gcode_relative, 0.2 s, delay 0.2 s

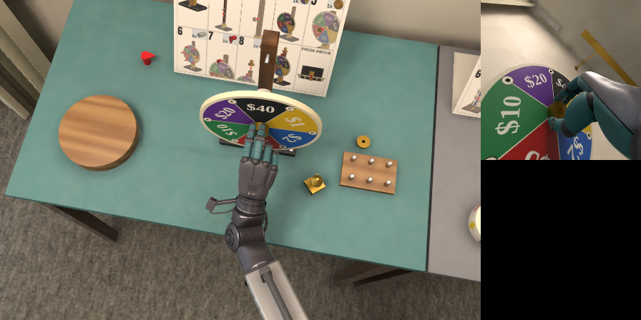R 780 124 235, 96 -29 0, -1 -2 100, 30, tips 15 18 122, 24 62 122, 5 65 123, -8 29 64, -17 31 57. Base. Camera 422 194 1131, 32 -3 -95, -11 -99 0

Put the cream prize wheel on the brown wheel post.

G91 G1 X3.2 Y0.3 Z1.2 A0.4 B-0.5 C-0.5 S15.5
M100 (thumb) -1.8 0.1 0.0
M100 (index) -0.5 0.0 1.3
